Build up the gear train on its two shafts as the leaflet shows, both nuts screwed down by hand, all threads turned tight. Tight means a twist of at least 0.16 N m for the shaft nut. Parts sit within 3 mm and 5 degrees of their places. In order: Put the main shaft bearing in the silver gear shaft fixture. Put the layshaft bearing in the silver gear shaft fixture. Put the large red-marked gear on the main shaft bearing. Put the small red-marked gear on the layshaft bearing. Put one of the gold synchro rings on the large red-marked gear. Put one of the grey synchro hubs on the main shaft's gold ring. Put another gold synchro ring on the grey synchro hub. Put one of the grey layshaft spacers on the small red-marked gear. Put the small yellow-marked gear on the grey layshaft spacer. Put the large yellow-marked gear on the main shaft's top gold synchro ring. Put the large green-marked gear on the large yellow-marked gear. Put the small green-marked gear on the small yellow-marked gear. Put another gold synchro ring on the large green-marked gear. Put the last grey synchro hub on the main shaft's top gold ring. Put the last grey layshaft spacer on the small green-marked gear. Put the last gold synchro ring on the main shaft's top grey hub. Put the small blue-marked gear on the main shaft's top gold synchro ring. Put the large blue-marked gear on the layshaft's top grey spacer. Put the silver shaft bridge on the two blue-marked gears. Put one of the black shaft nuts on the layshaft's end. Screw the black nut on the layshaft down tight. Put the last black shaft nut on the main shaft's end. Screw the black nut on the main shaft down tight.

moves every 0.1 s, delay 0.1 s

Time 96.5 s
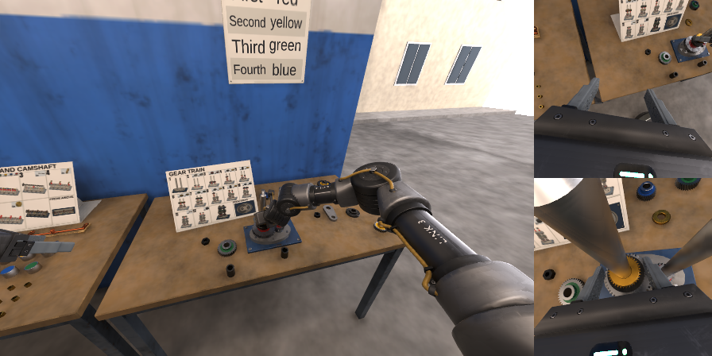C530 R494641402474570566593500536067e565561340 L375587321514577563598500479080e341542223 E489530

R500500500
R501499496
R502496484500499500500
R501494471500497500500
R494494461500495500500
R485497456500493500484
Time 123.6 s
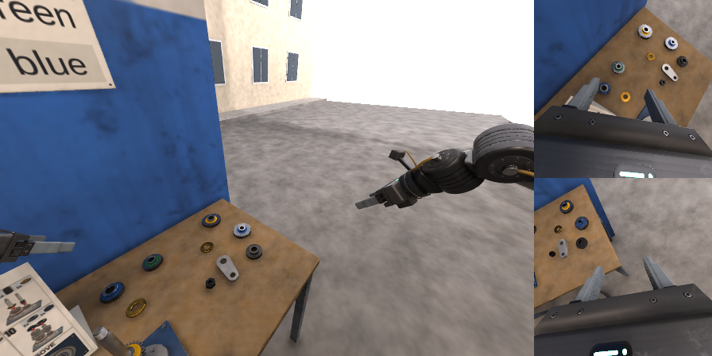C530 R575588362463577552582500558070e646546285 L375588321514577562598500479080e341542222 E489530

B527500495
B518500496
B509500498
hold
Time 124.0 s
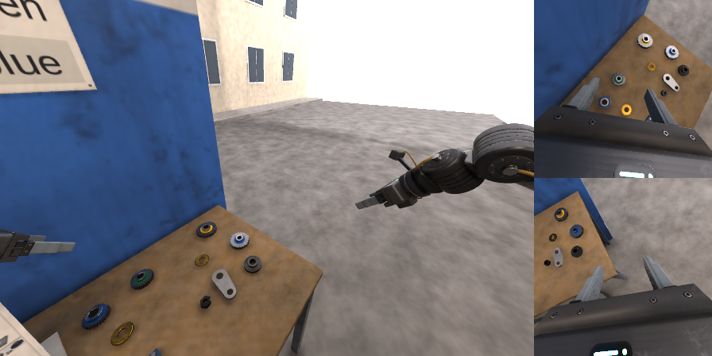C530 R575588362463577552582500558070e646546285 L375588321514577562598500479080e341542222 E489530

hold
hold
hold
hold
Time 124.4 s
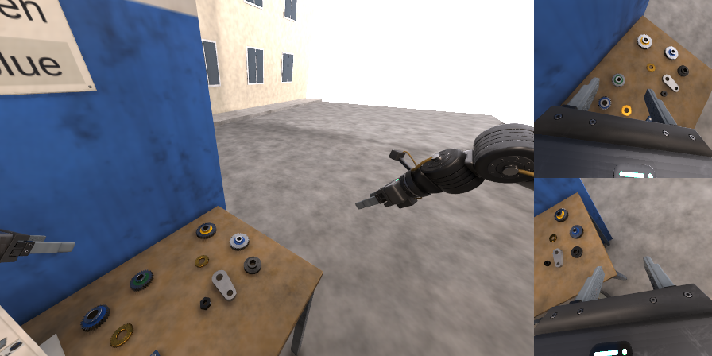C530 R575588362463576553582500558070e646546286 L375587321514577563598500479080e341542223 E489530

hold
hold
L506508509
L512518520
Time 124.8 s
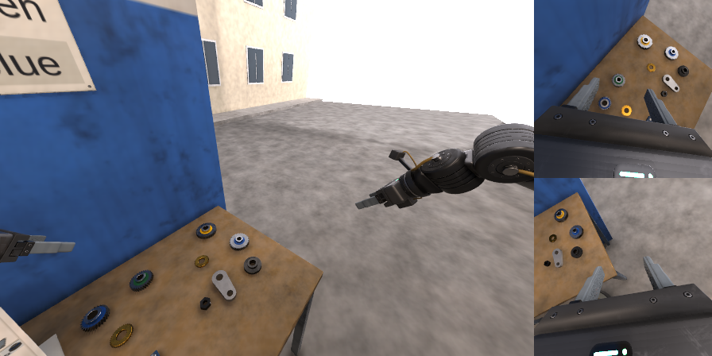C530 R575588362463576553582500558070e646546286 L375588321514577563598500479080e341542223 E489530

L518528530
L521532535500500500530
L522534538501498500500
L522533538502497500500
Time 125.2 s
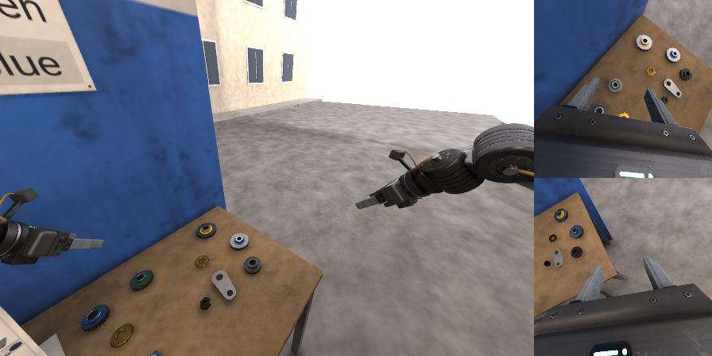C530 R575588362463576553582500558070e646546286 L382598332514577562598500479080e343539235 E489530

L523532537502497499500e515500548
L524532538502497499500
L524532538502496500500
L523533537502495500500
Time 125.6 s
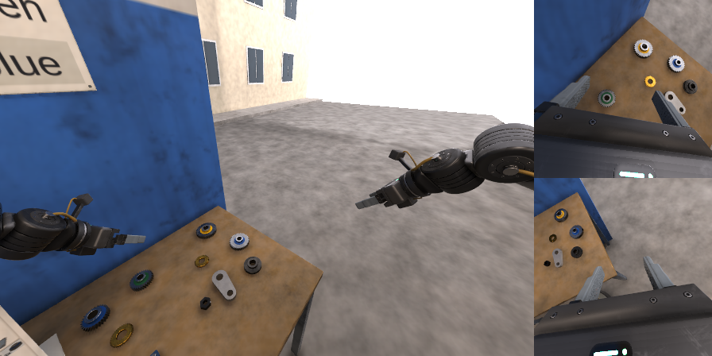C530 R575588362463576553582500558070e646546286 L392611348511576564599500483110e349539256 E489530

L523533538502495500500
L523532538503496500500
L524532538503496500500
L523533538502496500500e531523541
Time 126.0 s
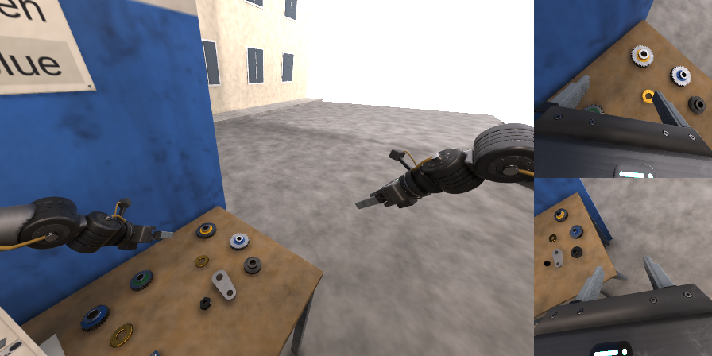C530 R575588362463576553582500558070e646546286 L401625364507574567599500489110e359546276 E489530

L524534538502496500500e534522538
L524534538502496500500
L524533539502497500500
L524531539502497500500
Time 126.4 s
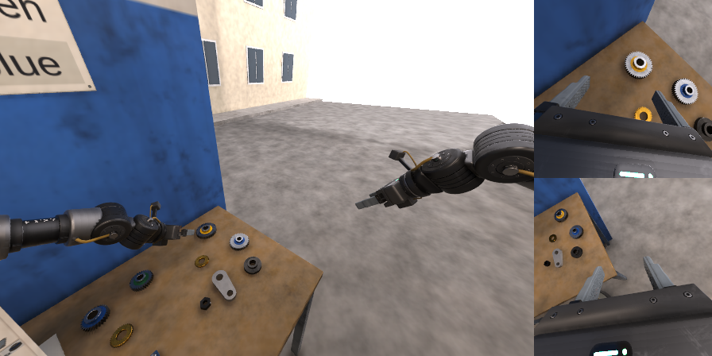C530 R575588362463576553582500558070e646546286 L411640380503573568600500495110e373556292 E489530

L523529537
L521527532
L517521525
L513515517
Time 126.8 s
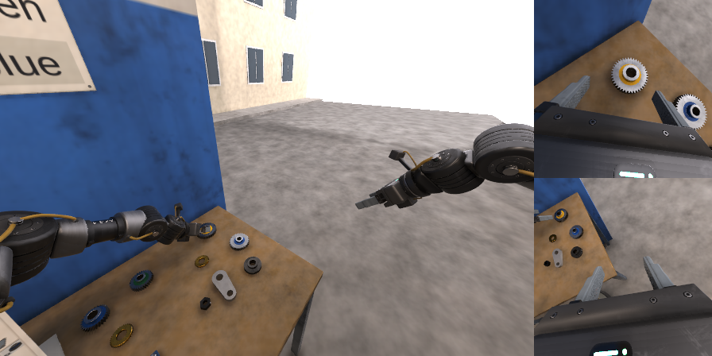C530 R575588362463576553582500558070e646546286 L420652395502572569600500498110e389568303 E489530

L507507509
hold
hold
hold
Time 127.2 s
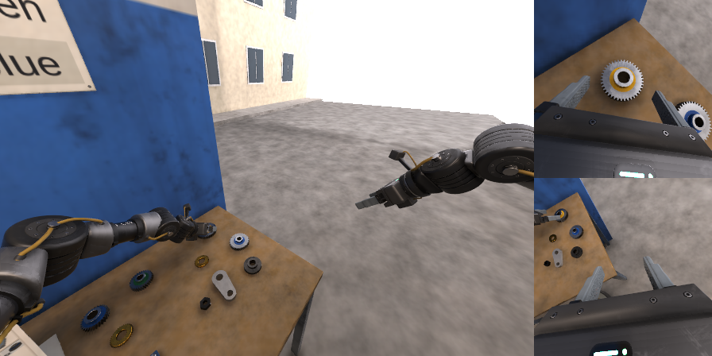C530 R575588362463576553582500558070e646546286 L424656400501572570600500498110e395572305 E489530

L500506503
L501513505
L501518508
L500516511
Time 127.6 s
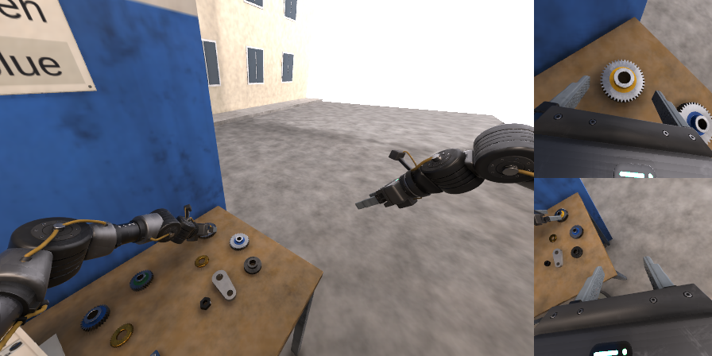C530 R575588362463576553582500558070e646546286 L424659401502572570600500498110e397575306 E489530

L500513513
L501509514
L501506513
L500504511
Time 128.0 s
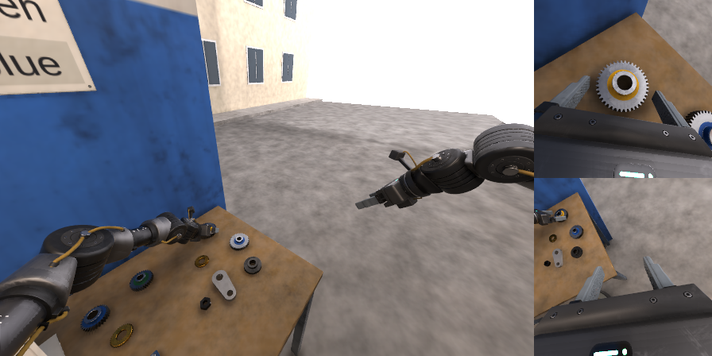C530 R575588362463576553582500558070e646546286 L424665406502572570600500498110e404581307 E489530

L500504506
L501504503
L499504501
L500503500
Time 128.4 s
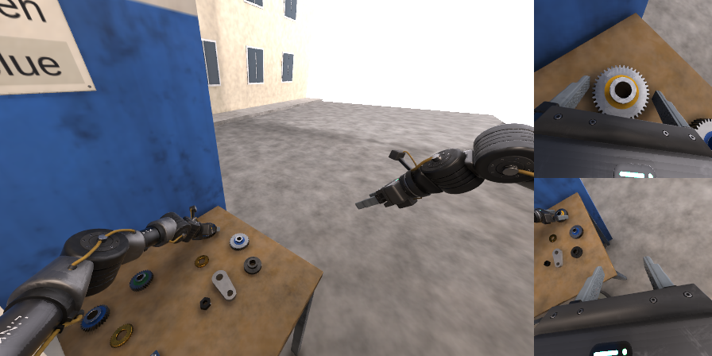C530 R575588362463576553582500558070e646546286 L424666409502572570600500498110e410585308 E489530

hold
hold
L500500500500500500461
hold
hold
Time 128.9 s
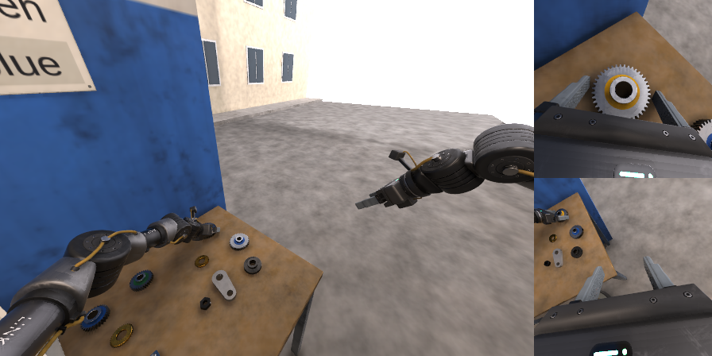C530 R575588362463576553582500558070e646546286 L424667409501572570600500498110e410585308 E489530

hold
hold
hold
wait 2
L502494496
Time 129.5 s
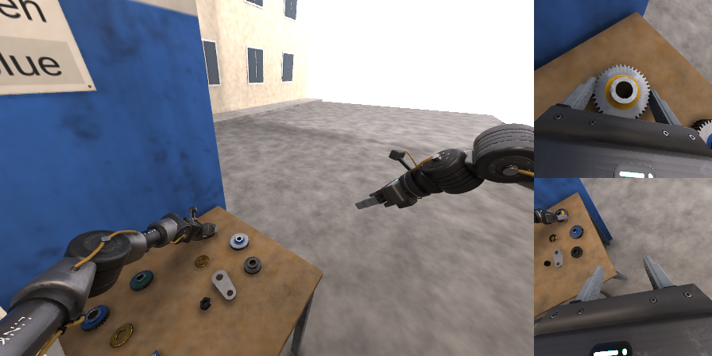C530 R575588362463576553582500558070e646546286 L424667409501572570600500498090e410585308 E489530

L504488493500501500500
L507478490500503500500
L509470486501504500500
L514461479501506499500e471462496
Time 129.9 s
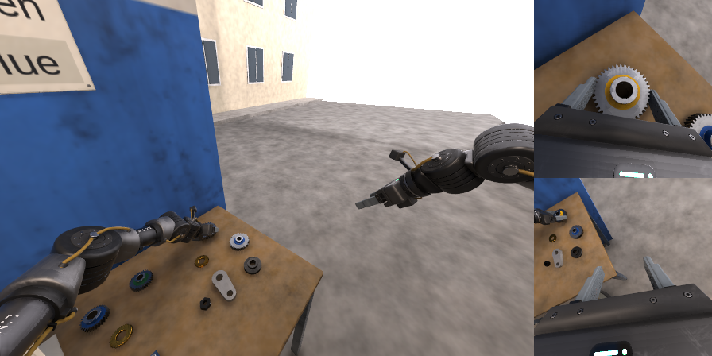C530 R575588362463577552582500558070e646546285 L426664406503572569600500496090e405581307 E489530

L518458475501508499500
L519457474501509500500
L519460473500509500500
L520457473500510500500
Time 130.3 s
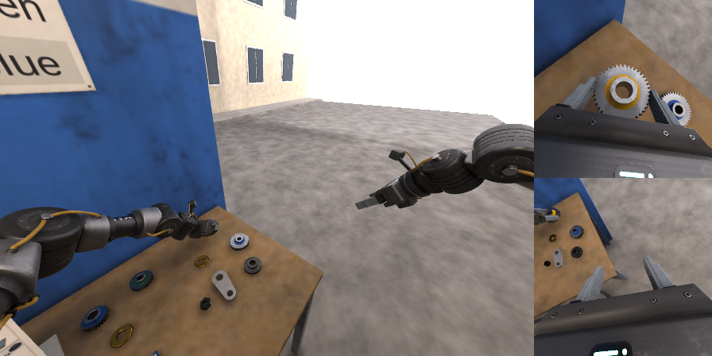C530 R575588362463576553582500558070e646546286 L433649396510572569599500486090e394566305 E489530

L522457473501511499500
L523459472501511499500
L524460471501511500500e490469491
L525459471501511500500e493467491
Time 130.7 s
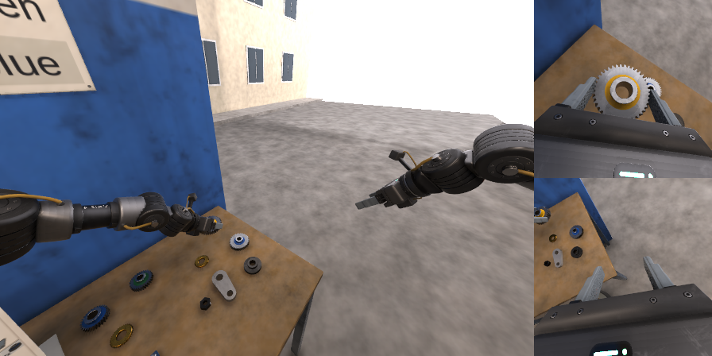C530 R575588362463576553582500558070e646546286 L441633385520572566596500471090e386553301 E489530

L525459471500511500500
L524459470500511499500
L522460469501511499500
L521461470501510500500
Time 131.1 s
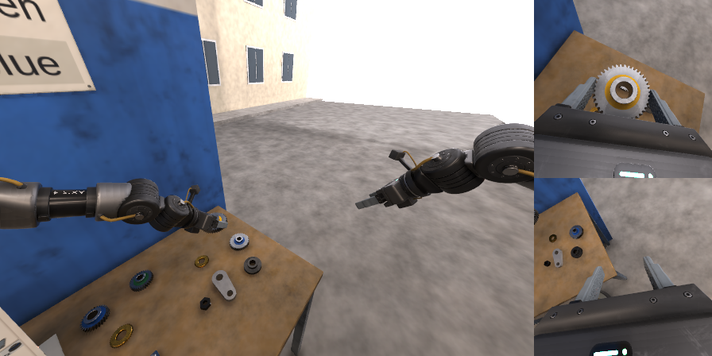C530 R575588362463576553582500558070e646546286 L451618373530572562590500456090e383541297 E489530

L519462471501509500500
L518465474500508500500e498475489
L516468478500507499500e500477490
L514473481501506499500e501480491
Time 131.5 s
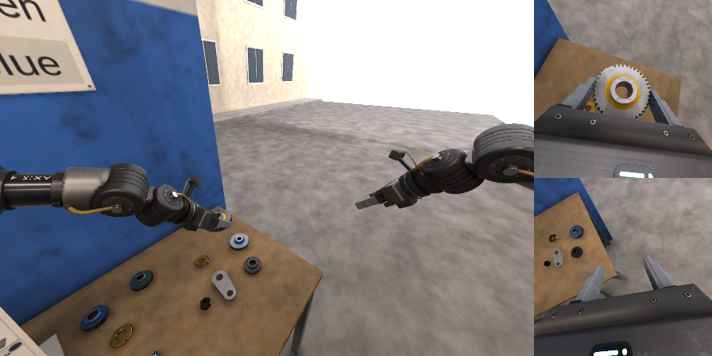C530 R575588362463576553582500558070e646546286 L459604361538572558583500445090e382530293 E489530

L511476483501505499500
L508481486
L506486490500502500500
L504492493
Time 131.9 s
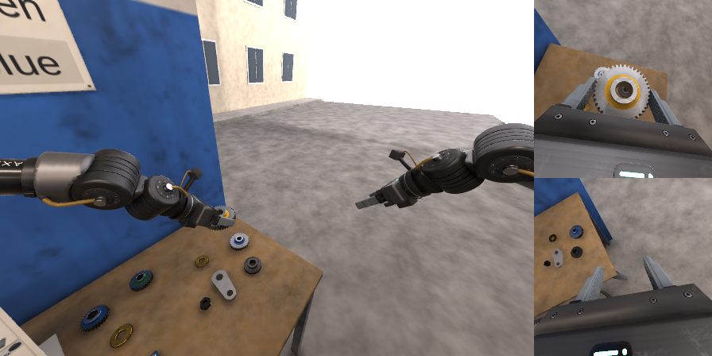C530 R575588362463576553582500558070e646546286 L464595354542572555580500439090e382523289 E489530

hold
hold
hold
B499500503
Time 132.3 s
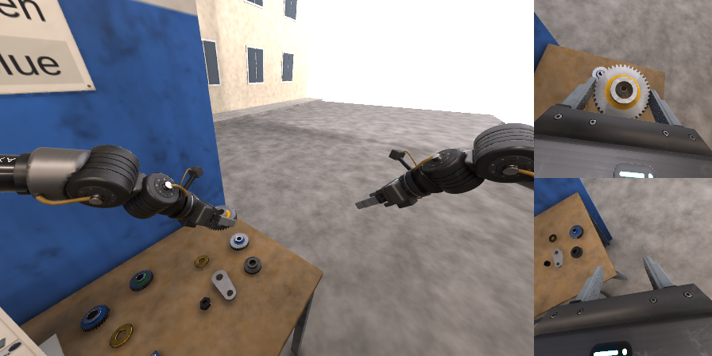C530 R575588362463576553582500558070e646546286 L465594352543572554579500438090e382522289 E489530

L500497499 B495500511
L500497499501500499500 B488500523
R499498498 B482499536
L497496495 B477499547
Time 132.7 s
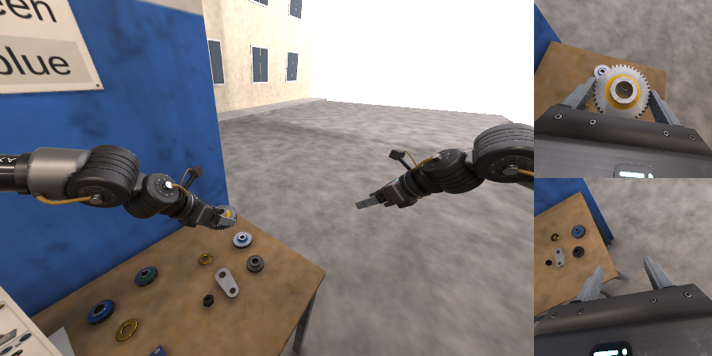C530 R575588362463577552582500558070e646545285 L465594352543572554579499438090e382522288 E489530

R497498497 L497496496501500500500 B473499556
B469498563
B465498571
R500499499 L500497498 B463497574
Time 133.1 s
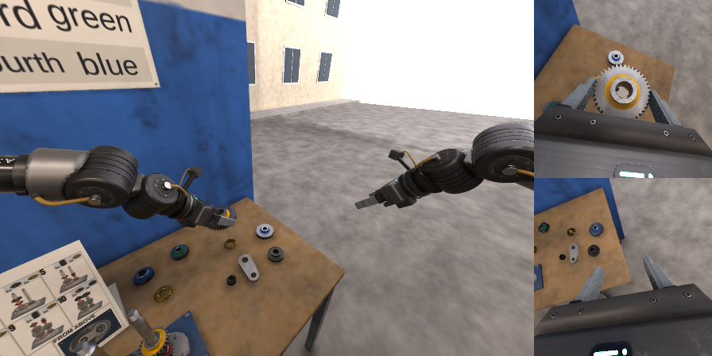C530 R575588362463576553582500558070e646545286 L465594352543572555579500438090e382522289 E489530

L499496496 B462497576
B462497575
B463498572
B466498568
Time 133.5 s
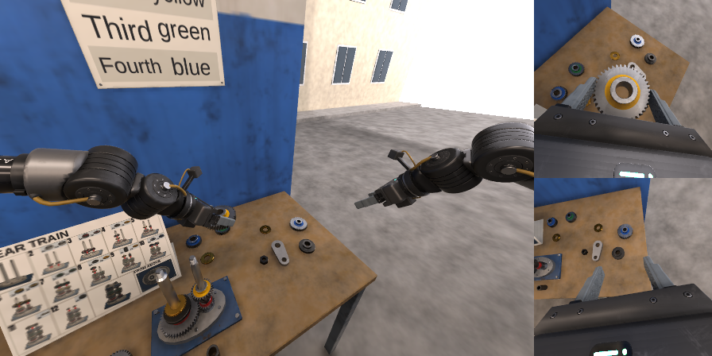C530 R575587363463577553582500558070e646545286 L464594352543572555579500438090e382522289 E489530

B468498564
L501498500 B471498558
B476499548
R501500499 B481499537
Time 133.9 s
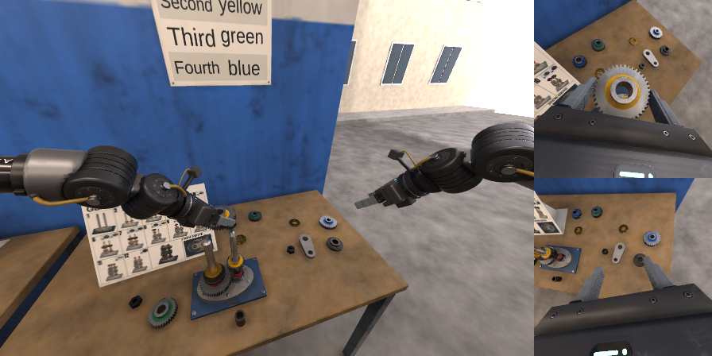C530 R575588363463576553582500558070e646545286 L464593352543572555579500438090e382522289 E489530

L502498501 B487499526
B493499515
R503501500 L503498501
hold
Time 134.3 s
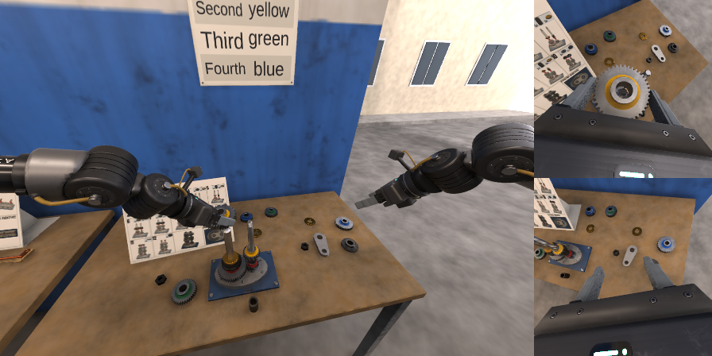C530 R575588363463576553582500558070e646545287 L465593352543572555579500438090e382522289 E489530

hold
hold
hold
L504500499 B500500500
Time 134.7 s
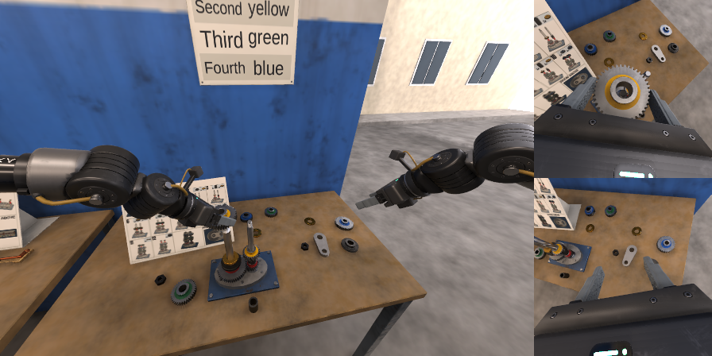C530 R575588362463576553582500558070e646546285 L465594352543572555579500438090e382522289 E489530

L509502501
L508505501
L503506500
L499509499
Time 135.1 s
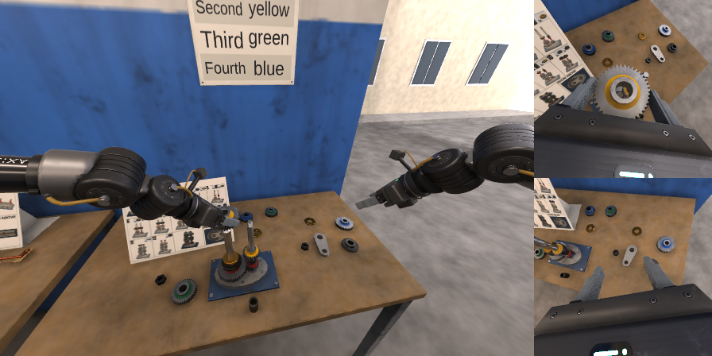C530 R575588362463576553582500558070e646546285 L467595353543572555579500438090e384523291 E489530

L499509498
L499508498
L500508498
L500509499
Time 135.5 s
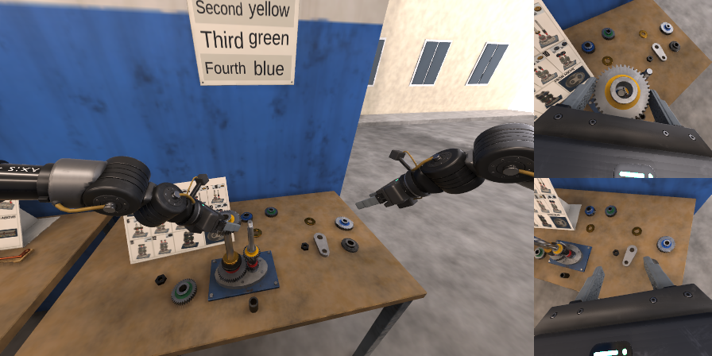C530 R575588362463576553582500558070e646546286 L468600353543572555579500438090e384527292 E489530

L500511499
L499512499
L499513499
L499519500e501512505
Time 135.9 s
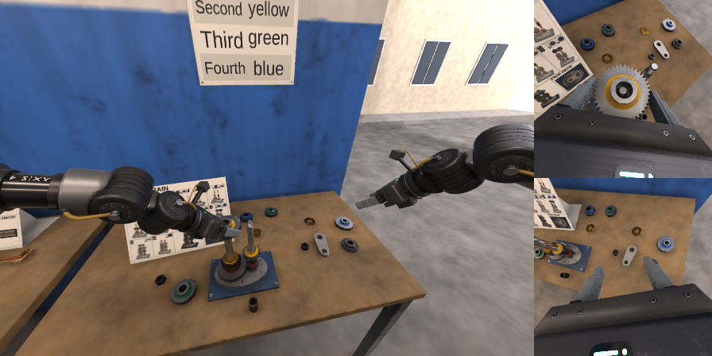C530 R575588362463576553582500558070e646546286 L467605353543572555579500438090e384531294 E489530

L499529499
L499538499
L500542499
L500542498
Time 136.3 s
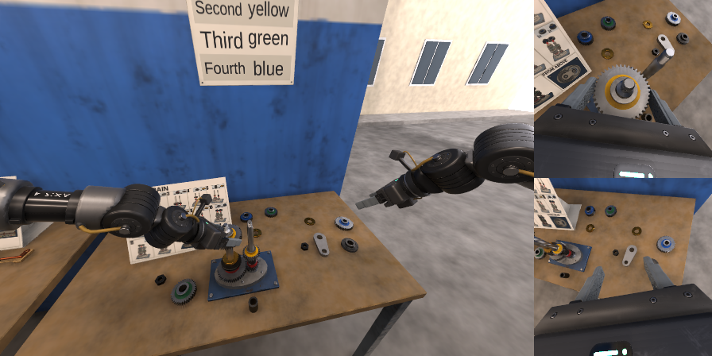C530 R575588362463576553582500558070e646546286 L467617353543572555579500438090e384539297 E489530

L500537498
L501529498e504524506
L501523499
L500515499
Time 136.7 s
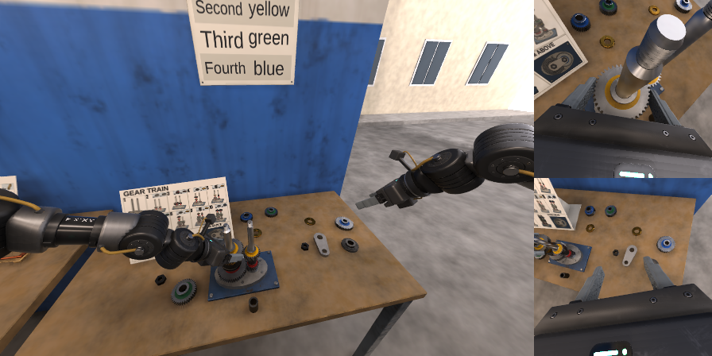C530 R575588362463576553582500558070e646546286 L468634353543572555579500438090e384553300 E489530

L500510498
hold
hold
hold
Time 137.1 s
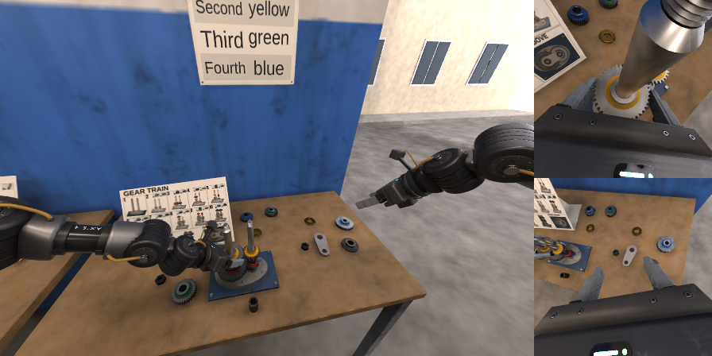C530 R575588362463576553582500558070e646546286 L468639353543572555579500438090e384557300 E489530

hold
L500498499
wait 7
L500500499500500500514
L500500499500500500510
hold
hold
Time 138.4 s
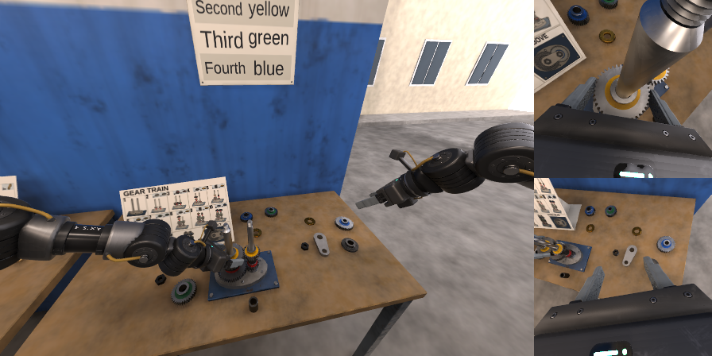C530 R575587362463576553582500558070e646546286 L468639353543572555579500438096e384557300 E489530

L498499498
L491496490
L483493481
L474491472
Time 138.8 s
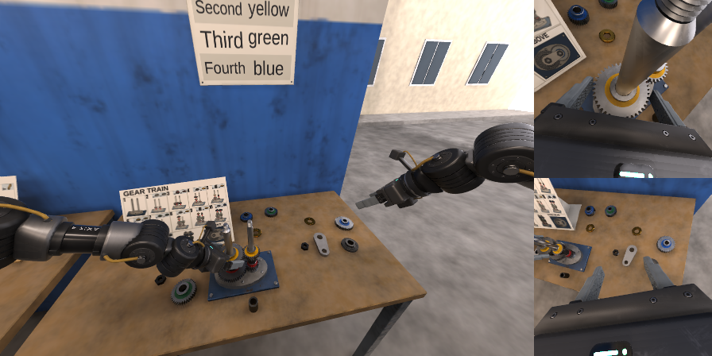C530 R575588362463576553582500558070e646546286 L466638351543572555579500438100e382556299 E489530

L466493468
L460501471e461501466
L456510477e461507462
L454514484500501500500
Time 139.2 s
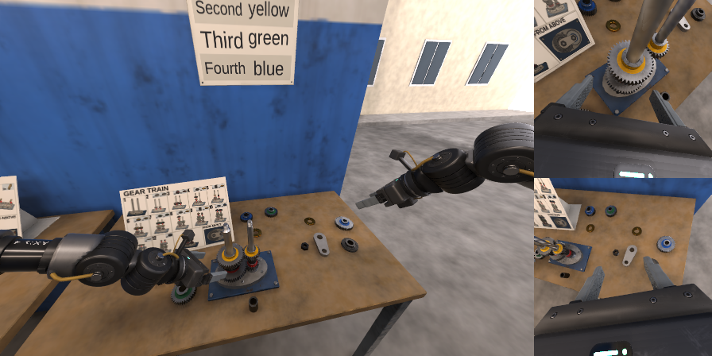C530 R575588362463576553582500558070e646546286 L453636340543572555579500438100e368555288 E489530

Re500500500 L454516489e465520457
L456518490e469522457
L457522489
L464524490
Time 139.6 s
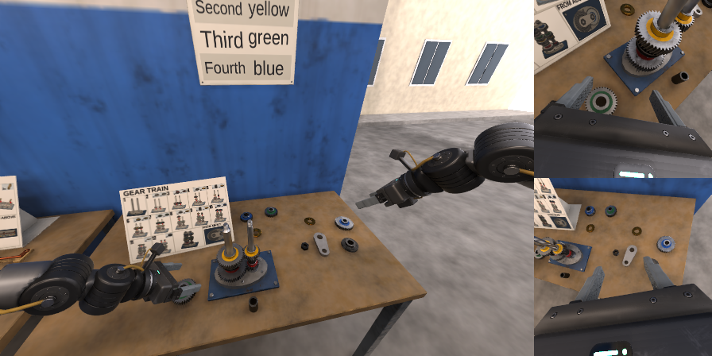C530 R575588362463576553582500558070e646546286 L434643334543572555578500438100e354563270 E489530

L472527493
L482524496
L489519498
L495510500
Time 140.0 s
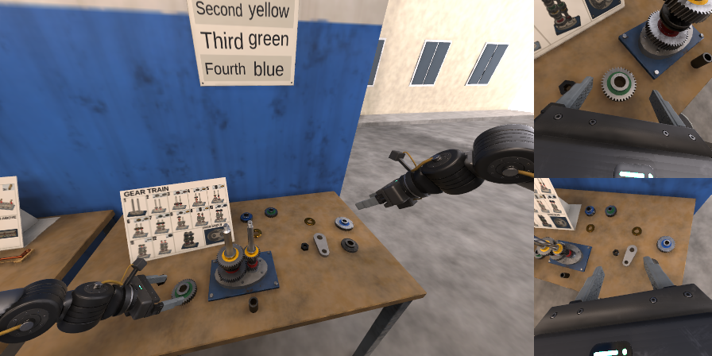C530 R575588362463576553582500558070e646546286 L422654331543572555578500438100e349570261 E489530

hold
hold
hold
hold
L502507501
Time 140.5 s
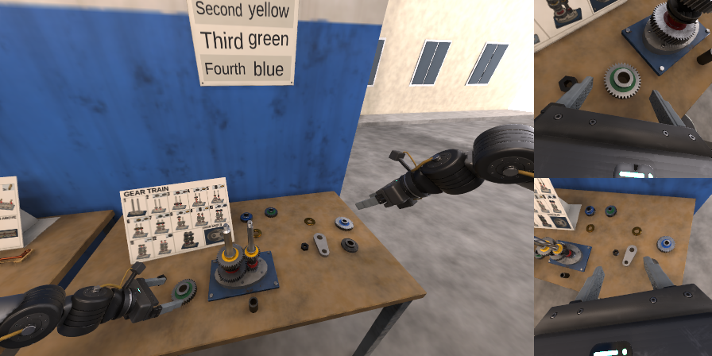C530 R575588362463576553582500558070e646546286 L420656330543572555578500438100e349571260 E489530

L504514503
L506517506
L507515509
L508513509
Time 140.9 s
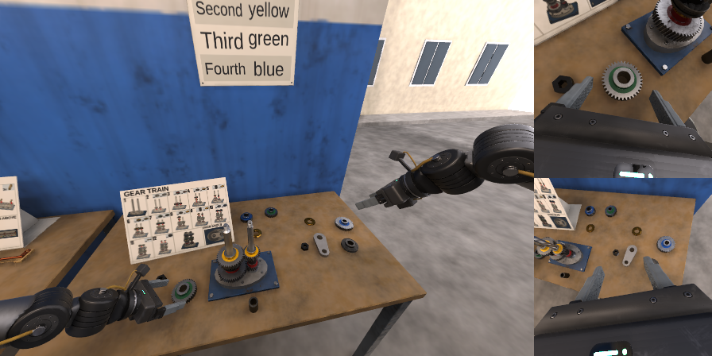C530 R575588362463576553582500558070e646546286 L422661332543572555578500438100e351574263 E489530

L509509510
L509506510
L507504509e507501512
L504504506
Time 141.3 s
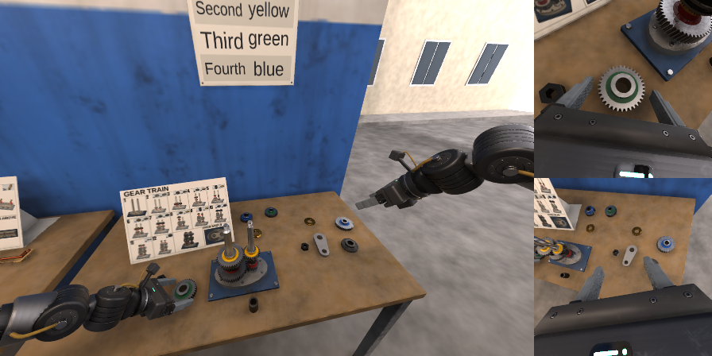C530 R575588362463576553582500558070e646546286 L426665336543572555578500438100e354578268 E489530

L502504503
L501503500
L500503499
hold
